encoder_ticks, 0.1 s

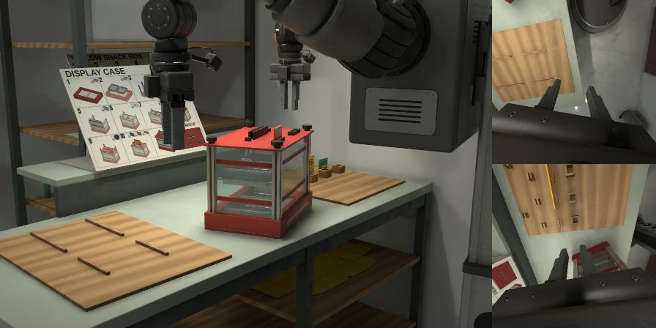R joints 123 44 -129 99 -72 21 54, 527 -386 255, 0 0 -100, -100 6 0, 23. L joints 128 49 -119 133 -74 18 -136, 401 319 275, 0 0 -100, -80 59 0, 49. Torso joints 809. Base. Camera -217 1101 454, 50 -84 -22, -86 -51 0
3444,2547,581,3174,1234,2283,2663,23,3503,2605,697,3565,1204,2251,503,49,809,0,0,2048

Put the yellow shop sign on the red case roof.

3408,2577,557,3120,1252,2260,2604,27,3503,2605,697,3565,1204,2252,503,49,809,0,0,2048
